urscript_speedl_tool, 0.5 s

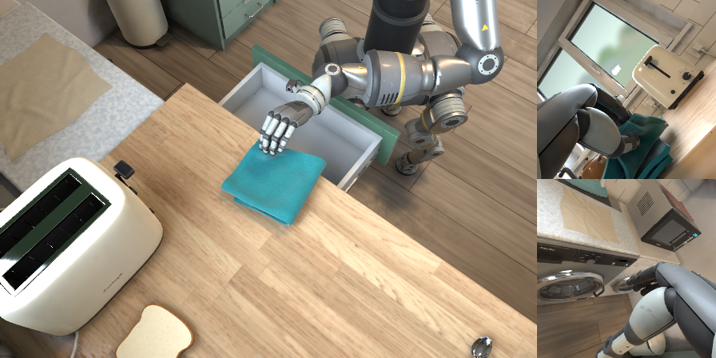R -158 581 932, -1 100 0, -100 -1 -9, 81, tips 13 -10 103, 18 89 104, 3 89 105, -11 90 102, -24 88 86. L -30 739 426, -46 56 -70, 47 81 34, 8, tips 10 -28 104, 18 -47 105, 3 -50 106, -11 -49 102, -23 -51 91. Camera 1696, -3 90 43, 100 4 0

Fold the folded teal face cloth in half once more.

speedl(in_tool([0.000, 0.000, 0.000, 0.00, 0.00, 0.00]), a=5) # right
rq_move(0) # right
set_thumb([0.000, 0.000, 0.000]) # right
set_index([0.000, 0.000, 0.000]) # right
set_middle([0.000, 0.000, 0.000]) # right
set_ring([0.000, 0.000, 0.000]) # right
set_little([0.000, 0.000, 0.000]) # right
speedl(in_tool([0.000, -0.005, 0.001, 0.00, 0.00, 0.00]), a=5) # left
rq_move(152) # left
set_thumb([0.008, 0.017, 0.000]) # left
set_index([0.000, -0.027, 0.002]) # left
set_middle([0.000, -0.020, 0.000]) # left
set_ring([0.000, -0.024, 0.000]) # left
set_little([0.000, -0.024, 0.000]) # left
